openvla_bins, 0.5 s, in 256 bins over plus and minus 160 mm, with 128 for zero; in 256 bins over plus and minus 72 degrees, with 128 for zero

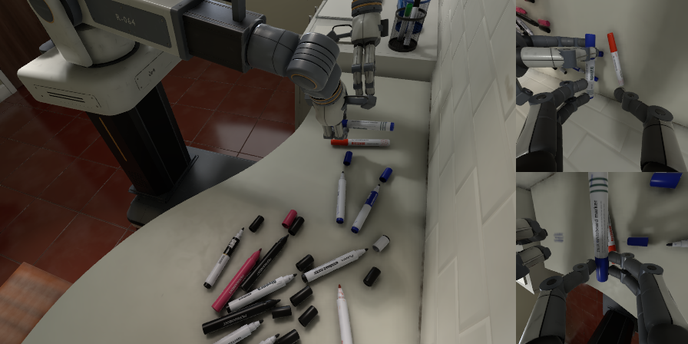R 186 -111 675, 42 23 88, -21 97 -15, 14, tips 0 -16 145, 12 16 147, -12 16 146. L 239 -182 660, 10 97 24, 47 -26 84, 36, tips 0 26 145, 12 -28 146, -12 -26 147. Camera 536, -10 -65 -75

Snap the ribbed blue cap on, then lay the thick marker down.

45 179 100 123 126 145 1 128 128 128 128 128 128 128 128 128 124 90 119 128 128 128 72 128 129 128 128 130 128 128 128 128
